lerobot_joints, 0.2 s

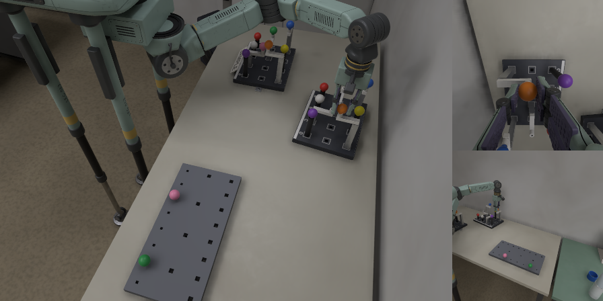R joints -41 106 79 83 75 102 51, 778 -30 178, 1 0 -100, -99 12 0, 27. Torso joints 612. Base. Camera 667 -815 876, -19 60 -78, 96 28 -1
{"j1.pos": -40.6, "j2.pos": 106.3, "j3.pos": 79.2, "j4.pos": 83.2, "j5.pos": 74.9, "j6.pos": 102.1, "j7.pos": 51.3, "grip.pos": 23, "t1.pos": 612.4, "forward.pos": 0.0, "left.pos": 0.0, "turn_left.pos": 0.0}

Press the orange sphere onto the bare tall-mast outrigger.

{"j1.pos": -40.5, "j2.pos": 106.0, "j3.pos": 79.5, "j4.pos": 83.1, "j5.pos": 75.0, "j6.pos": 102.0, "j7.pos": 51.4, "grip.pos": 0, "t1.pos": 612.2, "forward.pos": 0.0, "left.pos": -0.1, "turn_left.pos": 0.0}
